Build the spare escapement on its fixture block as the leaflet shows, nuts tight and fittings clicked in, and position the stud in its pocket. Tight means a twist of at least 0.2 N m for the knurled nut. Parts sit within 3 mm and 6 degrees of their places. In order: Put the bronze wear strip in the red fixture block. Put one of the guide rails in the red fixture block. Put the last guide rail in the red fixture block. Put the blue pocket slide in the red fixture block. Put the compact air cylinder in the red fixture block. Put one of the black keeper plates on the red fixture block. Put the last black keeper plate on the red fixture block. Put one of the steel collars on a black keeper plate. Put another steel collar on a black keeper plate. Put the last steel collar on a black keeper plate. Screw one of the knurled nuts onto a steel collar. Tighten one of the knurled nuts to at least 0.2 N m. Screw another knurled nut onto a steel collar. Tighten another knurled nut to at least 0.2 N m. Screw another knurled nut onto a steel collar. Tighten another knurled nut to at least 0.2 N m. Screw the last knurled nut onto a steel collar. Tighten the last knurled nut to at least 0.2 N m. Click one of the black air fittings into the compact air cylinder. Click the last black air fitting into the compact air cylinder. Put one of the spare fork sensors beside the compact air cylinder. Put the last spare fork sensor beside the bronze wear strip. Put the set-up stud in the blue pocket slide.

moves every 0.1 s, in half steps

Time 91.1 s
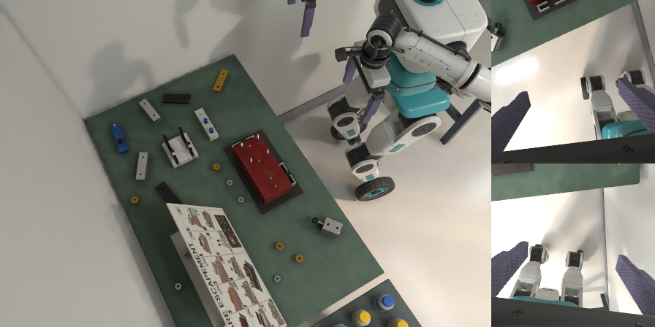C565 R536737482499600498474502597128e552696549 L569740405501600500475500597128e636685372

hold
E492510
E472534
E449563
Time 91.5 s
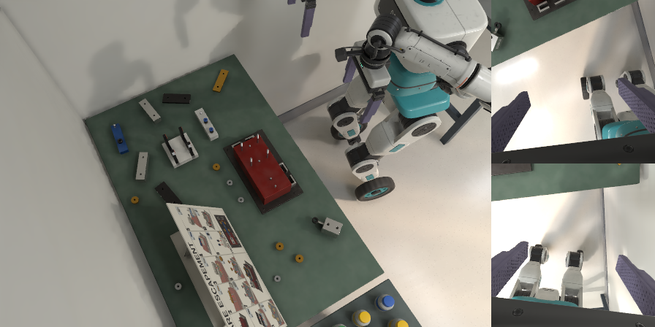C565 R536737482499600498474502597128e552696549 L569740405501600500475500597128e636685372

E436580
E440575
E459550
hold
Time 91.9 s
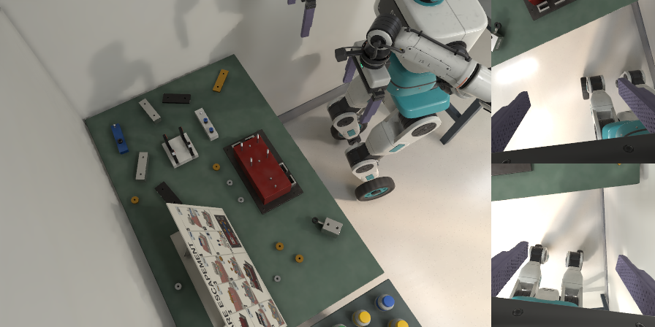C565 R536737482499600498474502597128e552696549 L569740405501600500475500597128e636685372

hold
hold
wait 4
L500500498
L499500496500502502500
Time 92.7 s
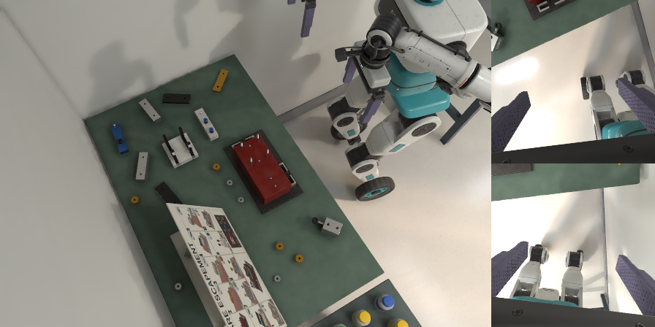C565 R536737482499600498474502597128e552696549 L569740405501600500475500597128e636685372

L497498489499504506500
L496496485498506508500e515502496
L496496481496508509500
L496496474495510511500e526504494
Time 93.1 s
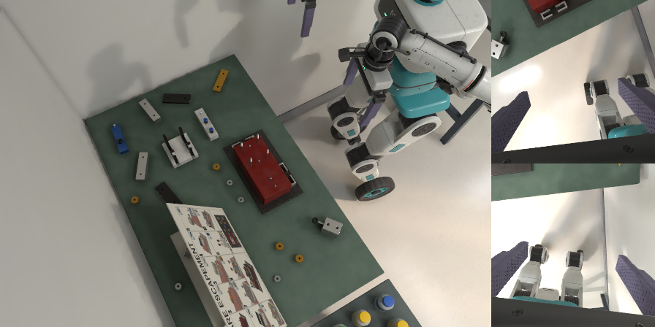C565 R536737482499600498474502597128e552696549 L568739402496600499479500598128e639685371

L493494469495510513500
L494494466494512515500e533508490
L493492461491516518500e539508491
L492490459489520520500e542514488
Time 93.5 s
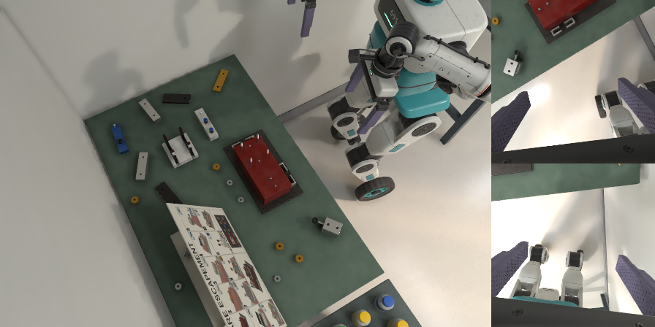C565 R536737482499600498474502597128e552695549 L567737395483598495489503599128e647687369

L492490457487522519500e542520488
L491488454485522521500e545524486
L490488456484526523500e545528484
L490486456482528524500e545532482
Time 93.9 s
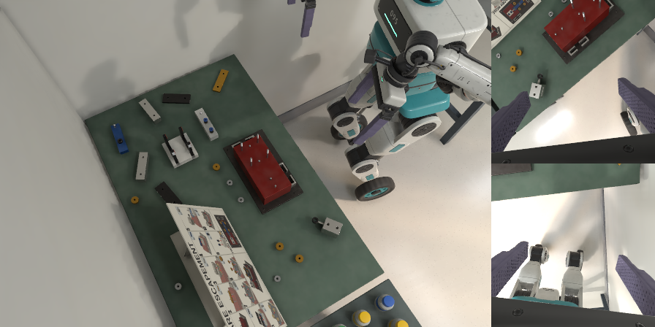C565 R536737482499600498474502597128e552696548 L564734385466593489506513599128e656693365

L488484458477530525500e544538482
L484484463475534525500e541542483
L481482467471536526500e537546484
L479480474467538527500e533552481
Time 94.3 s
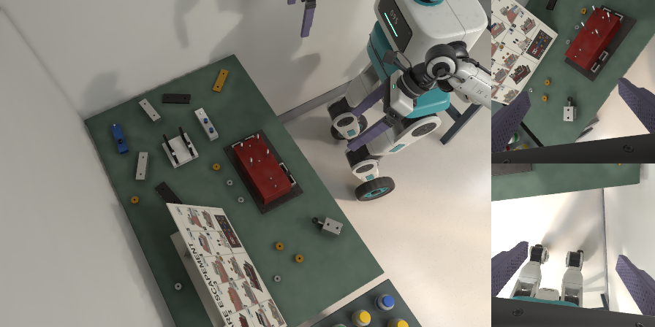C565 R536737482499600498475502597128e552696549 L561730377445582484527535590128e665702361

L477476484464540528500e525558481
L471472493462542530500e517562480
L464466506461542534500e507568479
L451456525463544540500e494576476
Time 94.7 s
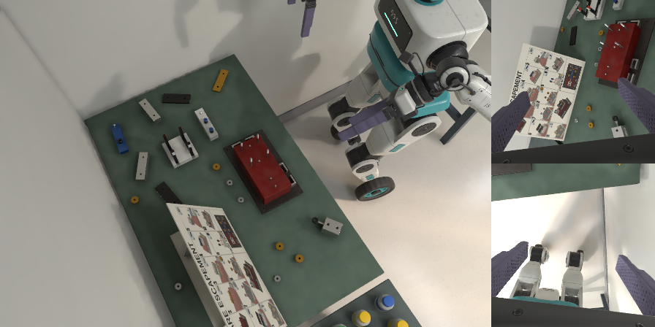C565 R536737482499600498474502597128e552695549 L555723376423562485540566564128e670717357

L432442549473546551500e476584473
L421430571490546559500e455588475
L422426584508542560500e440586477
L431424580527536556500
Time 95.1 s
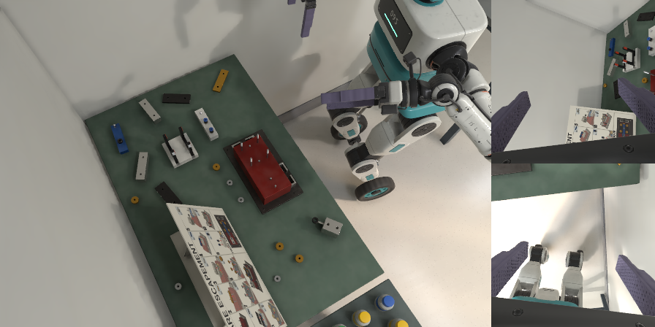C565 R536737482499600498474502597128e552696549 L540709391403523510525586545128e661735351

L441426572540532549500e434566490
L453432565545530544500e445546497
L465442559546530538500e452534501
L478458558544532529500e461524501
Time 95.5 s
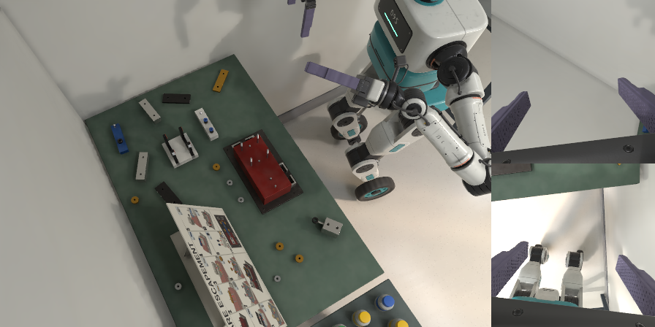C565 R536737483499600498475502597128e552695549 L530694406407483534511574566128e648747350

L492474560539536524500e471510501
L504492567531540518500
L517512574520544511500e482496500
L528530579514548503500e488488499
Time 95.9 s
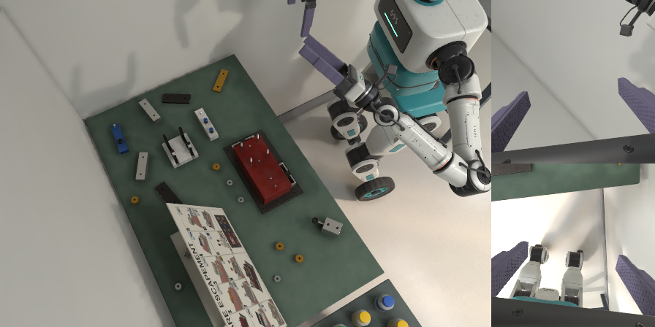C565 R536737482499600498475502597128e552696548 L530691420424461552523559577128e642748351

L543550587507554498500
L553568593500558492500
L566582594491560487500
L584594597478562488500
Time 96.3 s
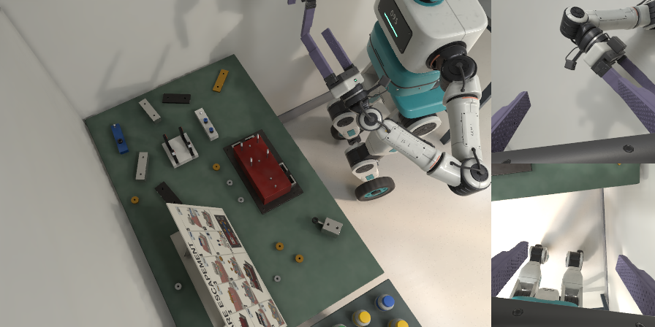C565 R536737482499600498474502597128e552696548 L542705440451464579557556560128e639745350

L597602592466560496500
L605602583456558510500
L605600569448554527500e457480506
L595598550443550540500
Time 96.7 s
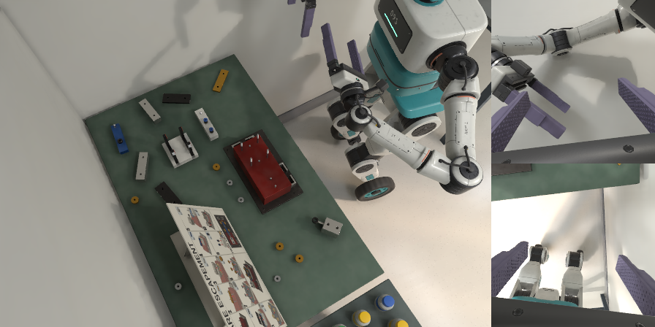C565 R536737482499600498474502597128e552696548 L564728459492492599568572512128e632743351

L582594528443548550500e453468509
L564594509445546557500
L545590492447546557500e453460515
L527584476447546555500
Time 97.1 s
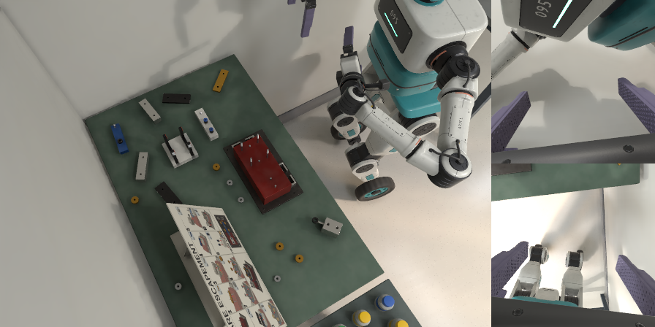C565 R536737482499600498475502597128e552696548 L580749462521536591529586459128e622736354

L509576461447544555500e461454517
L497566452451540550500
L485554443452536544500e473454518
L476542439453534540500
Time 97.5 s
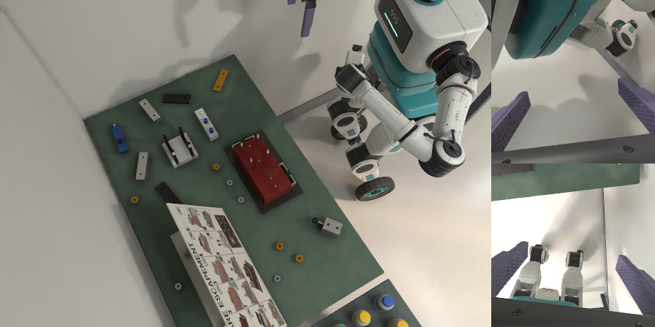C565 R536737482499600498474502597128e552695549 L580765452523575561481566427128e615726357

L470528437455530534500e479456520
L468518437457526531500
L467510441461524525500
L468502445466520523500e489464518
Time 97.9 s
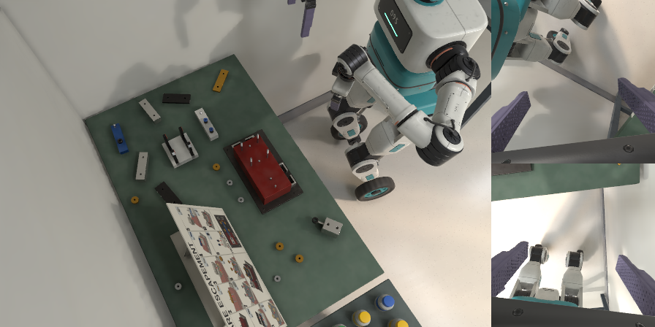C565 R536737482499600498474502597128e552696549 L573770437513595529452532418128e610718361

L469496451469516519500
L474492457471514516500
L476490463476512513500
L482490471481508510500
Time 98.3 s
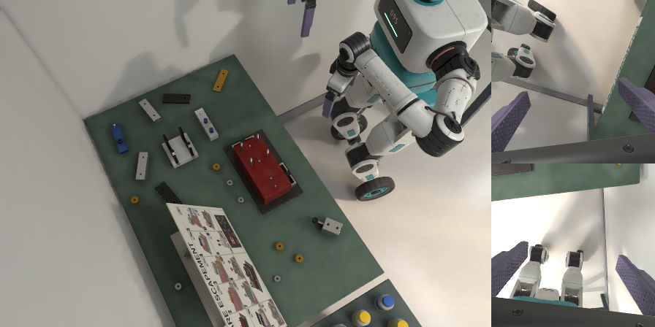C565 R536737482499600498474502597128e552696549 L567769427503600508440508420128e609712364

L486492480488504507500
L493496488493504504500
L496498493
L499498498498500500500
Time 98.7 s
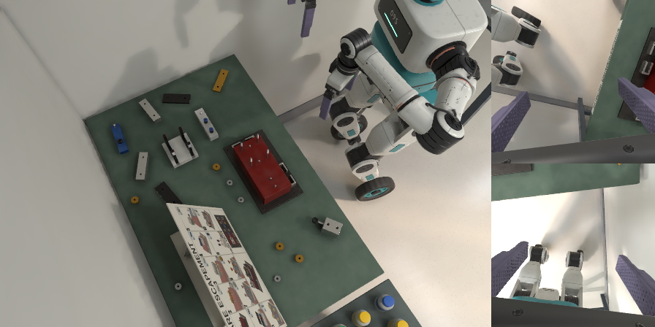C565 R536737482499600498474502597128e552696549 L565768424499600501437500422128e609711365

hold
hold
hold
B500500502
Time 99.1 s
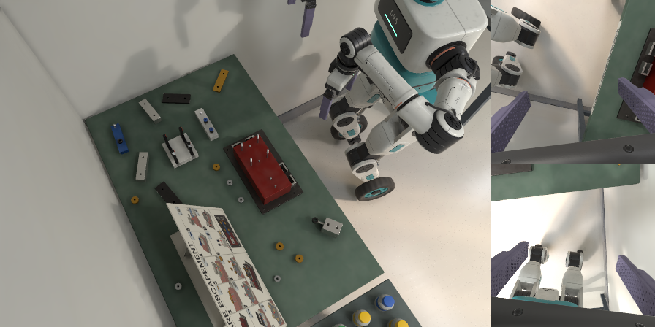C565 R536737482499600498474502597128e552696549 L565768424499600501438500422128e608711365

B500500508
B500500518
B500500528
R501500498 L502502499 B500500536
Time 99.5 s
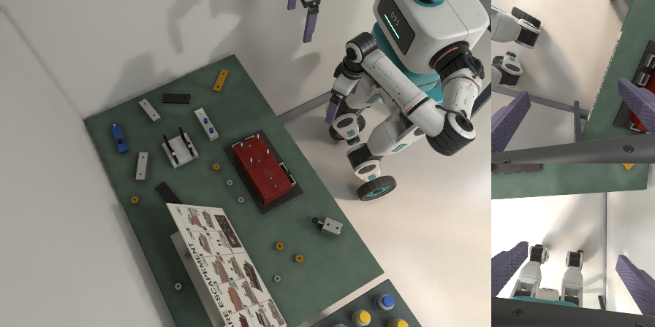C565 R536737475500600498468502595128e549696544 L569768419499600500443500418128e615711364

R501500498 B500500544
R501500498 B500500552
B500500558
B500500564
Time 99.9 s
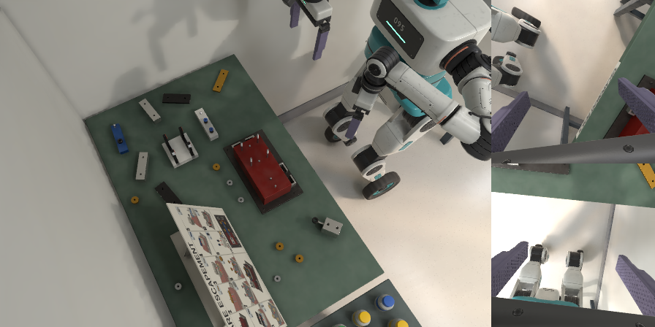C565 R540737458500600498453502588128e542696528 L582768408499600500458500409128e635711361

B500500570
R501500498 L501498498 B500500574
B500500576
B500500578
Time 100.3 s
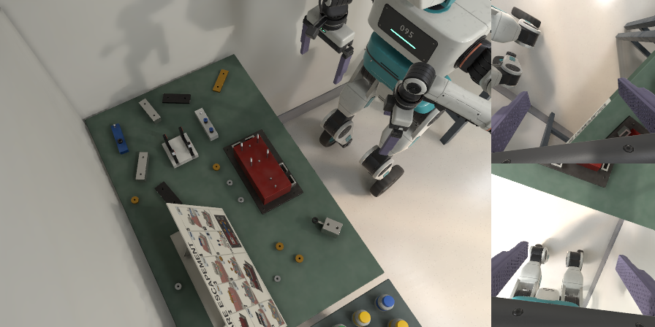C565 R550737434500600498434502575128e536696504 L603768396499600500479500402128e664711362

B500500580
B500500579
B500500577
B500500575
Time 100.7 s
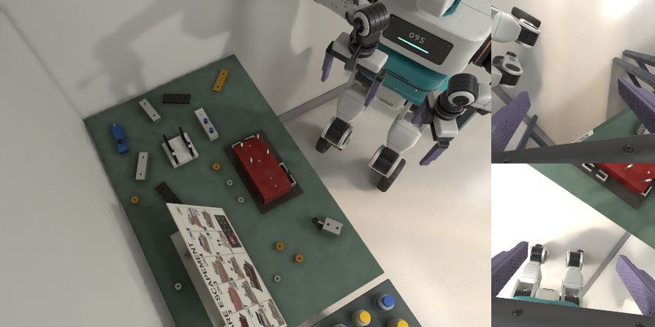C565 R566737414501600498418502557128e535696477 L626768388499600500504500400128e694711371

B500500572
B500500567
B500500561
B500500555
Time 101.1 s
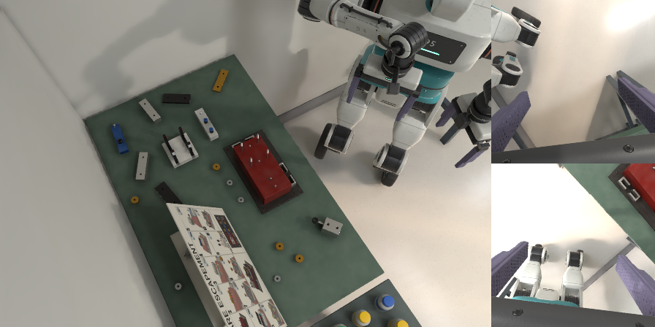C565 R583737400501600498408502539128e540696455 L647768387499600500524500403128e718711384

R498500501 L498500501 B500500548
B500500539
B500500531
R498500501 B500500522
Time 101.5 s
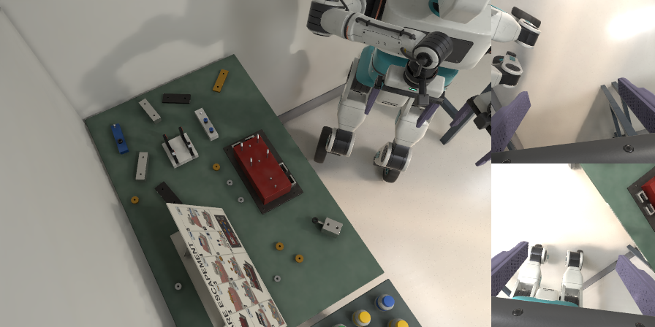C565 R593737393501600499404502528128e545696442 L658768388499600500535500406128e730711394

B500500513
R498500501 L498500501 B501500505
B508500500
B520500499
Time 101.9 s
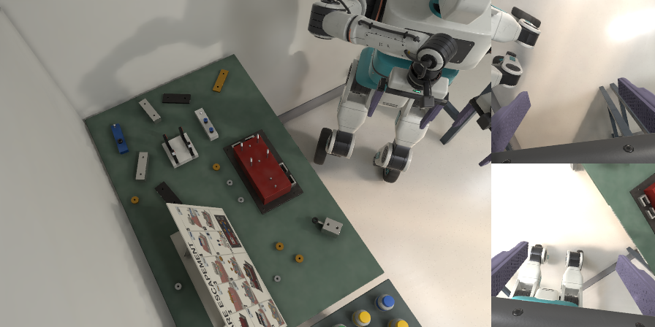C565 R594737391501600498404502527128e545696439 L659767387499600499536500407128e732711395

L499502496500500500500 B532500500
B543500500
B551500500
B557500500
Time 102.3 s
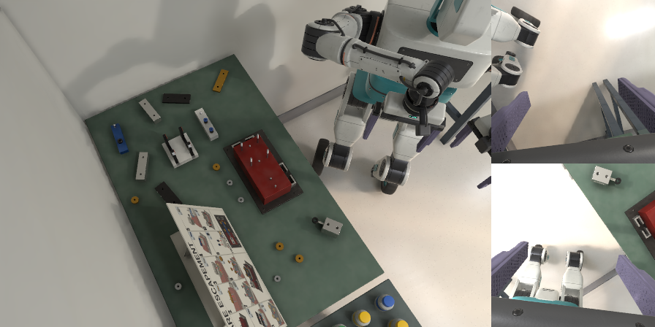C565 R588737372501600498404502527128e540696422 L653768367499600499536500407128e727711378

B561500500
B563500500
B562500500
B558500500
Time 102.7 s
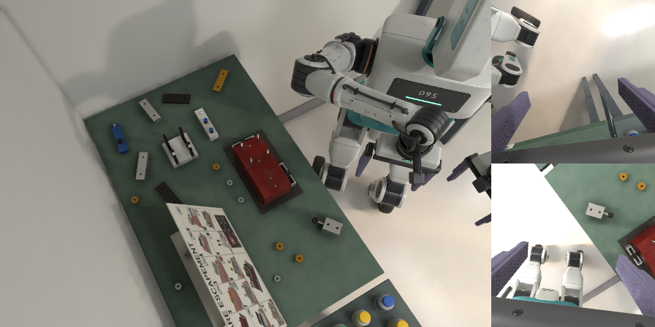C565 R580737345501600498404502527128e532696396 L645768340499600499536500407128e719711351

B552500500
B545500500
B535500500
B524500500
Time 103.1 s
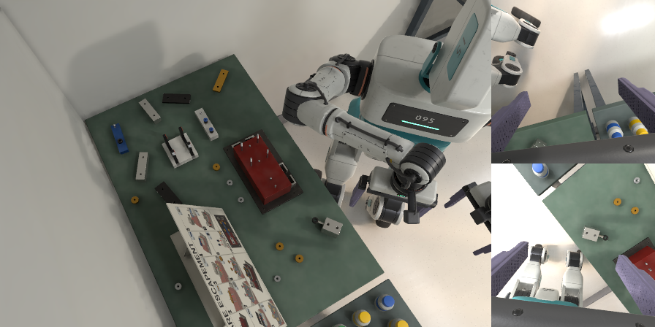C565 R575737327502600499404502527128e527696376 L640768322499600500536500407128e713711332

B512500500
B503500497
B499500489
B499500477
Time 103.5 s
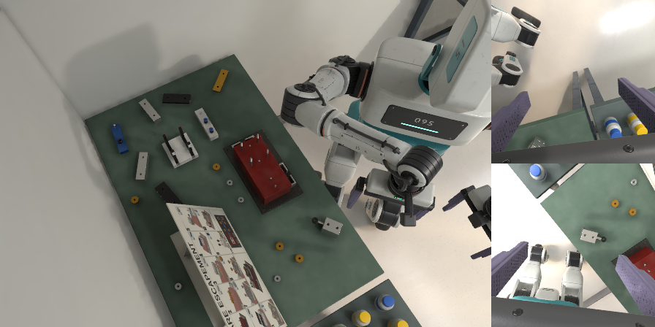C565 R572737327501600498404502529128e525696375 L638768321499600499534500406128e711711328

R496500501 L497500499 B500500465
B500500454
B500500445
L498500501 B501500438
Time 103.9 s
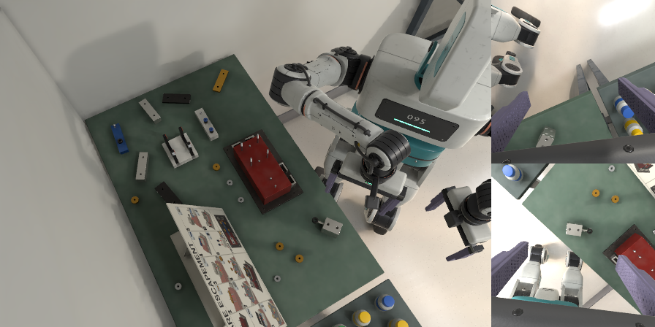C565 R558737336501600498410502543128e519696389 L622768320499600500519500402128e697711317

B501500432
B500500428
R498500501 B500500425
B500500424
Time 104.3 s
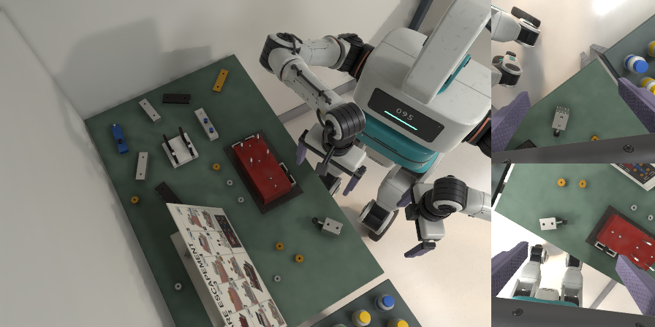C565 R540737353501600498422502563128e514696412 L599768323499600500497500400128e672711303

B500500425
B500500427
B500500432
B500500439
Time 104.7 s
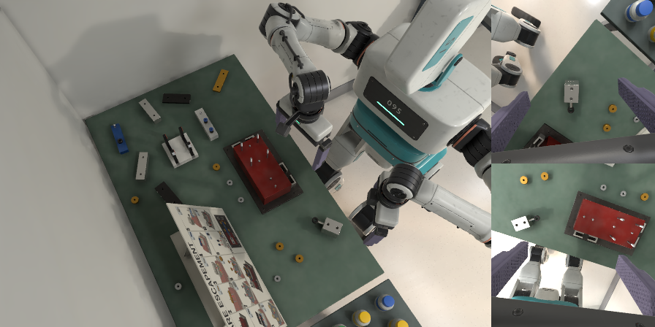C565 R527737373500600498437502578128e515696437 L578768331499600500475500403128e644711295

B500500447
R501500498 B500500455
B500500465
B500500477
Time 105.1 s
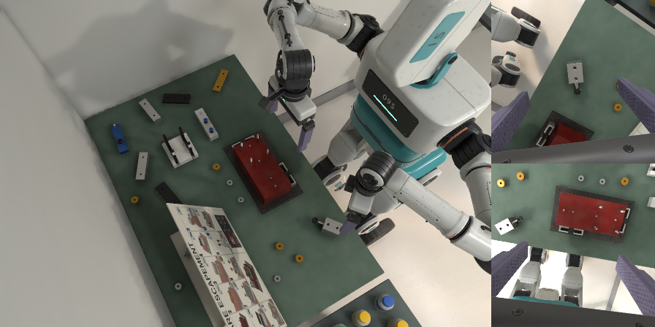C565 R522737385500600498448502585128e518696452 L567768338499600500463500407128e626711293

R501500498 L501500498 B500500489
R502500497 L504500498
hold
L500500500
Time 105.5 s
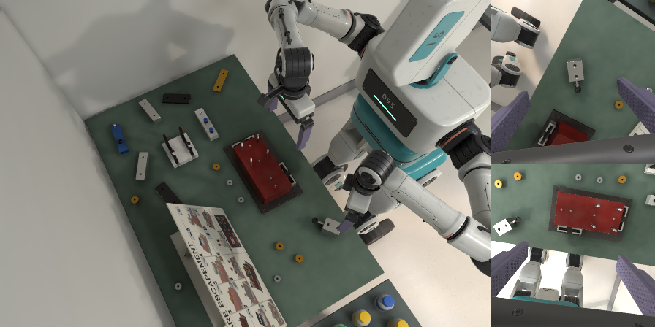C565 R522737386500600498449502586128e519696454 L566768338499600500462500408128e624711293

hold
hold
hold
E499497
E492479
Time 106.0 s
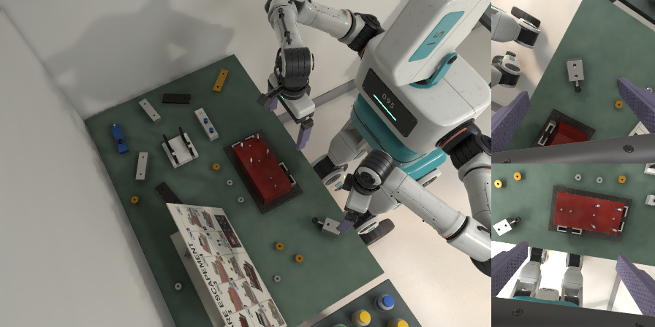C565 R522737386500600498449502586128e519696454 L566768338499600500462500408128e624711293

E480451
E469425
E465416
E470430
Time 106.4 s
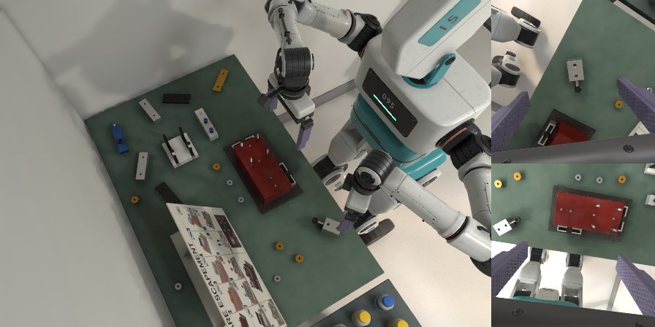C565 R522737386500600498449502586128e519696454 L566768338499600500462500408128e624711293

E482457
hold
hold
hold
hold
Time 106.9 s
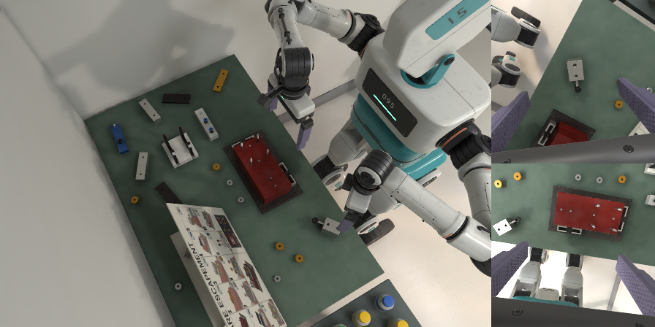C565 R522737386500600498449502586128e519696454 L566768338499600500462500408128e624711293

hold
hold
R493510519500504500500e497496525 L500506500500500500460
R483522541500510500500e494494551 L498514499500500500460
R471532562500514500500 L497520501500500500460
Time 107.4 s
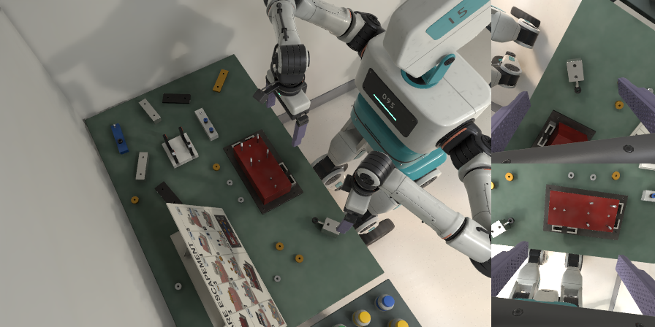C565 R519740392500600498453502588128e518695459 L566770338499600500462500408120e624711293

R463538574500516500500 L497522501
R457540578500518500500e486528580 L497524501500500500461
R454538579501520498500 L497526501
R458538581501518498500 L498526499
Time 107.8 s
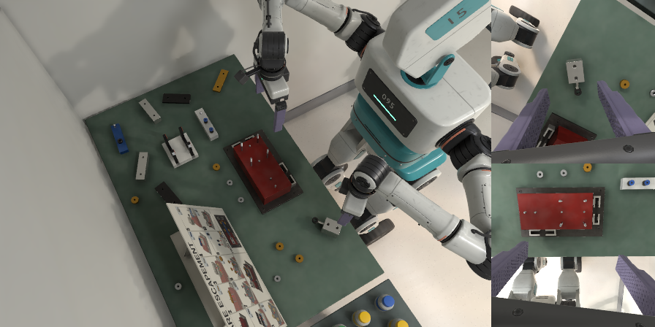C565 R510749409500600497466502594128e515701477 L565775338499600500462500408070e623714292

R460540581502518501500 L498524499
R463540580502518501500e505528574 L498526499500502500500
R465540579500518500500 L498526499
R464538581500518500500 L500526500
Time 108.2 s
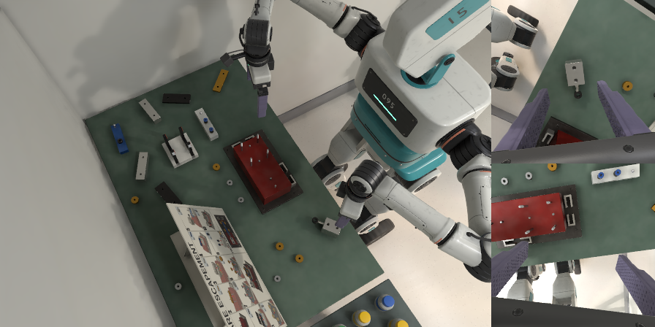C565 R502758426499600497479503598128e516708494 L565781338499600500461500408070e623716292

R464538583503518499500 L500526500
R463540580502518501500 L498526499
R461542579502520501500 L496526499
R461542579502520501500 L496524499
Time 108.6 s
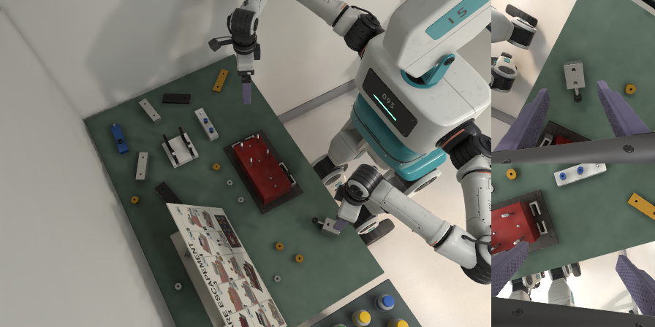C565 R494767444499600498494502600128e519718508 L565787338499600500461500408070e622719291

R461540577500518500500e525528547 L498524499
R462542576500518500500 L498526499
R462544576502518501500 L498526499
R460548575502518501500 L498526499500502500500
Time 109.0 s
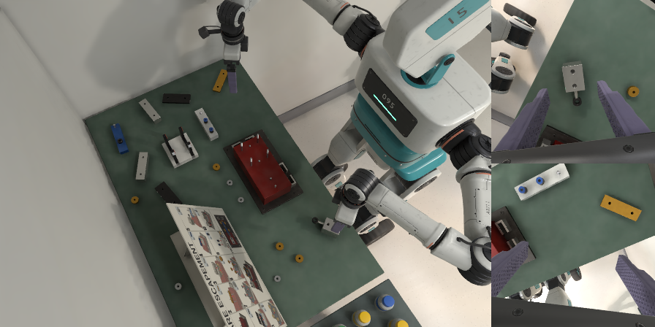C565 R485777461499600498508502600128e525725518 L564793338499600500461500408070e621721291

R461550573500518500500 L498526499
R462554571500516500500 L498524499
R462560569501516503500 L498526499
R464568564501514503500 L498526499e496504501
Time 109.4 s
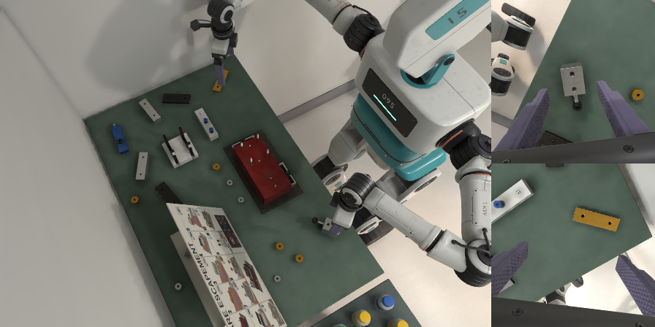C565 R477790476499600498521502598128e529731524 L564799337499600500460500408070e621724290

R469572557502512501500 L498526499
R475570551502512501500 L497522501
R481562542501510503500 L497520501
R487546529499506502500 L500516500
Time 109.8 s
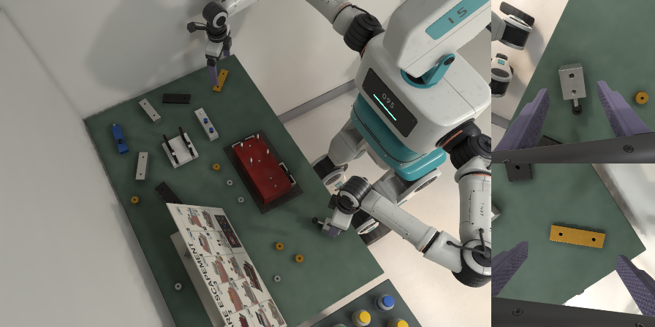C565 R472804486499600499528502596128e532735526 L563803337499600500460500408070e619725290

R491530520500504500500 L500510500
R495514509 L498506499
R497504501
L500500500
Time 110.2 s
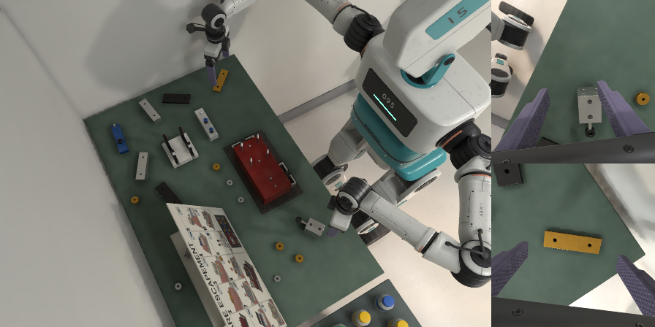C565 R471807488499600499530502596128e532735527 L563804337499600500460500408070e619726290

hold
hold
R501504498 L492500499500502500500
R501510498 L483500500500504500500
R500518500 L474502501500506500500
